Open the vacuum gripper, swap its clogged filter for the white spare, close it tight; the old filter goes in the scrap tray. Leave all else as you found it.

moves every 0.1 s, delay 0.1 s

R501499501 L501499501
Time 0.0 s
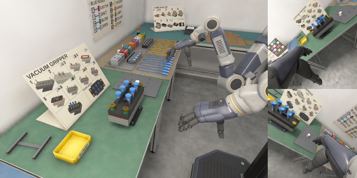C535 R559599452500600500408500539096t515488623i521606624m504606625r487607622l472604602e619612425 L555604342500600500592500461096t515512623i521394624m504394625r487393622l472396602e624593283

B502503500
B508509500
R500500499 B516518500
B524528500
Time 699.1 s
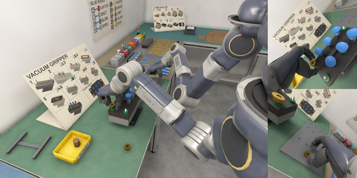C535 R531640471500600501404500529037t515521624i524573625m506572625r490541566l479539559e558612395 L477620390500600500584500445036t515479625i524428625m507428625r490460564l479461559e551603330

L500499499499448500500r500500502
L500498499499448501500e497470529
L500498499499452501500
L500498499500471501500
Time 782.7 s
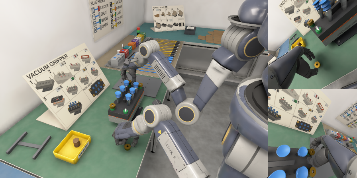C535 R494619436501600500425501566036t515521624i524572625m506572625r490540565l479539559e555613374 L494642359500600500592500461036t516479624i524428626m506427625r490460566l479461560e551620282

R500499500500448501500
R500499500500449501500e477485529
R500498499500449501500
R501498499500460501500
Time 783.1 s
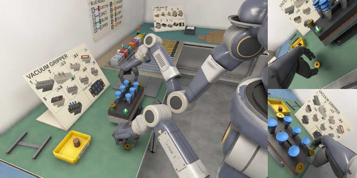C535 R494619436501600501400501493036t515521624i524572625m506572625r490540566l479539560e548609385 L494642359500600500592500461036t516479624i524428626m506427625r490460566l479461560e551620282

R502498500500481500500
hold
hold
hold
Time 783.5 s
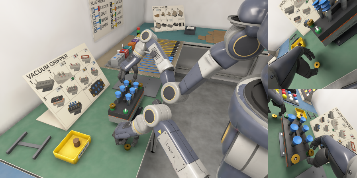C535 R494619437500600501410500457036t515521624i524572625m506572625r490540566l479539560e544605392 L494643359500600500592500461036t516479624i524428626m506427625r490460566l479461560e551620282

hold
hold
R500501499
hold
hold
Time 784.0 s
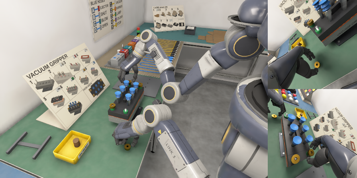C535 R494619437500600501409500458036t515521624i524572625m506572625r490540566l479539560e544605392 L494643359500600500592500461036t516479624i524428626m506427625r490460566l479461560e551620282

hold
Rt500505500i500496500m501495500
hold
Rt500505500i500496500m500495500
Rt500504500i500496500m500495500
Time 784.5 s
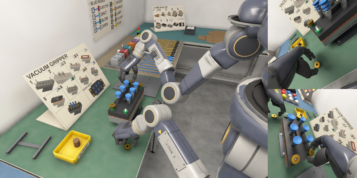C535 R494619436500600501409500458028t515526624i524569625m507568625r490540566l479539560e544605392 L494643359500600500592500461036t516479624i524428626m506427625r490460566l479461560e551620282

Rt500504500i500496500m500495500
Rt500499500i500496500m500495500
Rt500499500i500496501m500500499
Ri500496500m500500499
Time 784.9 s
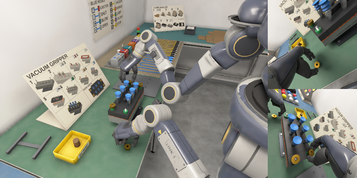C535 R494619436500600501409500458022t515527625i524564625m507564626r490540566l479539560e544605392 L494642359500600500592500461036t516479624i524428626m506427625r490460566l479461560e551620282

R501500500500512500500i500495500
R501500500500533500500t500502500i500497500
R501499499500546500500t501508498i499496499m500497499r500500499l500500499
R501500499500550500500t501514496i498494497m499494498r500500497l500500497e519513467
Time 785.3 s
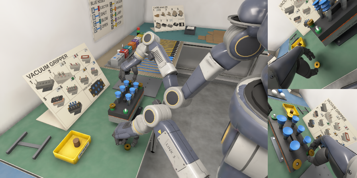C535 R494619436500600500401500489021t515527625i525561626m507565625r490540566l479539560e547608388 L494643359500600500592500461036t516479624i524428626m506427625r490460566l479461560e551620282

R501500500500551500500t502518495i498491496m499492497
R501500500501551500500t502518495i498490497m499491497r500500497l501500497
R501500500501551500500i498489496m500491496r500500497
R501500500500551500500t502518494l501501498
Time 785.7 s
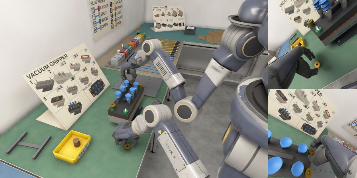C535 R494619436500600500422500562018t515530624i525561625m506564625r490540562l479539556e555612375 L494643359500600500592500461036t516479624i524428626m506427625r490460566l479461560e551619282

R501499500500540500500r500500497l500500498
R502499499501519500500
Rt503515496i497491497m500492497r500501497l500500498
Rt502511497i498492498m500493498l500501498
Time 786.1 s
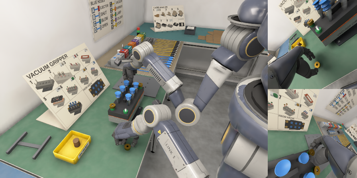C535 R493619437500600501458499591017t514530624i525561625m506564625r490540559l479540554e554612370 L494643359500600500592500461036t516479624i524428626m506427625r490460566l479461560e551619282

Rt502513496i498491497
Rt501507498i499495498m500496498
Rt499500500i500499500m500500499r500499501l500499501
Rt499499500i500501500m500501500
Rt500498500i500502500m500502500
Rt500496500i499503500m500503500
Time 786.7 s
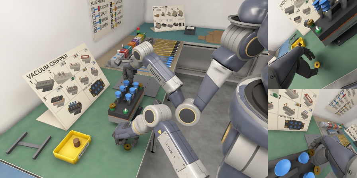C535 R494619437500600501457499591021t515528624i525563626m506566625r490540558l479540553e554612370 L494642359500600500592500461036t516479624i524428626m506427625r490460566l479461560e551619282

Rt500493500i500509500m500507500r500500502l500500502
Rt500495500i499509499r500500503
Rm500503500r500499503
Ri499501500r500500502l500500502
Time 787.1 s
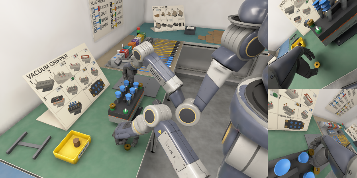C535 R494619437500600501457500590035t515522624i524572625m506573625r490540561l478539555e554612370 L494642359500600500592500461036t516479624i524428626m506427625r490460566l479461560e551619282

Rr500500502
R500499500500489500500r500500502l500500502
R500500500499468500500r500500502
R502500500499454500500r500501503l501500503e501502513
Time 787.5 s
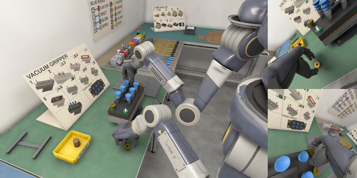C535 R493619436501600500445500584036t515522624i524572625m506572625r491539563l478539557e554612371 L494643359500600500592500461036t516479624i524428626m506427625r490460566l479461560e551619282

R502499500500449500500
R501498499500448501500
R500498499500449501500
R500498500500449501500
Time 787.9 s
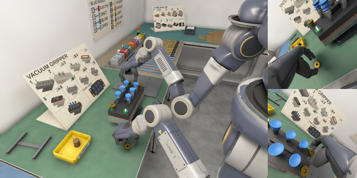C535 R494619436501600500401501513035t515522624i524572625m506572625r491540566l479539560e550610382 L494642359500600500592500461036t516479624i524428626m506427625r490460566l479461560e551620282

R501498500500448501500
R502498500500460501500
R502498500499482500500
R501499499499496500500
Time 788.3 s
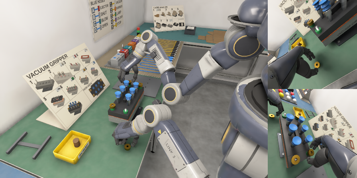C535 R494619437500600501409500459035t515522624i524572625m506572625r491540566l479539560e545606392 L494643359500600500592500461036t516479624i524428626m506427625r490460566l479461560e551620282

hold
hold
Rt500504500i500495500m500496500
hold
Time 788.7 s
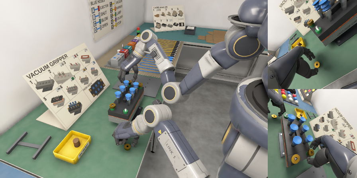C535 R494619437500600500409500458035t515522624i524572625m506572625r491540566l479539560e545605393 L494642359500600500592500461036t516479624i524428626m506427625r490460566l479461560e551620282

Rt500504500i500495500m500496500
Rt500503500i500495500m500496500
Rt500503500i500495500m500496500
Rt500503500i500494500m500496500
